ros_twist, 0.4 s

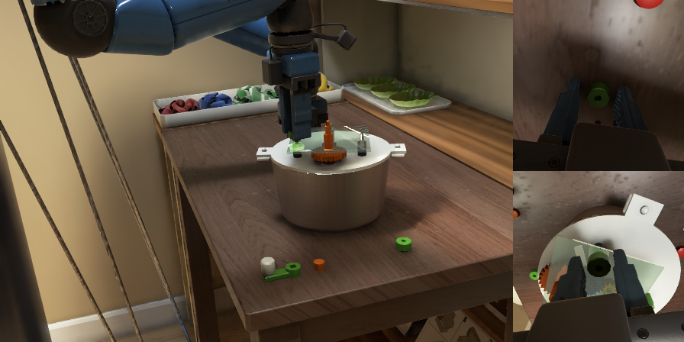R 399 -100 169, 0 0 -100, -11 99 0, 32. L 498 167 19, 0 0 -100, -100 -2 0, 37. Base. Camera 129 -961 447, 21 91 -36, 96 -25 -8

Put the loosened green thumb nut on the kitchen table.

right_twist: {linear: {x: -0.002, y: -0.001, z: -0.001}, angular: {x: 0.00, y: 0.00, z: -1.29}}
right_gripper: {position: 0.032}
left_twist: {linear: {x: 0.000, y: 0.000, z: 0.000}, angular: {x: 0.00, y: 0.00, z: 0.00}}
left_gripper: {position: 0.037}
cmd_vel: {linear: {x: 0.000, y: 0.000}, angular: {z: 0.000}}
